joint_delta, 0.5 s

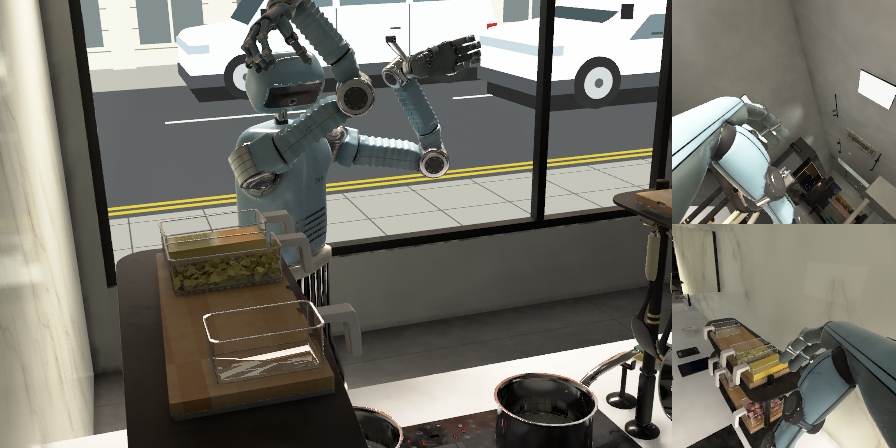R joints 126 4 34 100 -110 -106 3, 256 -336 847, 57 -9 -81, -6 -100 7, 108, tips 16 24 126, 25 154 127, 7 154 127, -11 155 122, -28 156 103. L joints 61 43 16 134 48 -81 111, 429 123 815, 27 -96 8, -91 -28 -29, 108, tips 16 -23 126, 25 -155 127, 7 -155 127, -11 -156 122, -28 -156 103. Torso joints 631. Camera 1171 -1759 1050, -47 82 -32, 87 49 -3

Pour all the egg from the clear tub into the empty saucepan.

R365574543699788647461495t500504501i500496501m500498500r500496500l500498502 L502500497499498500501500
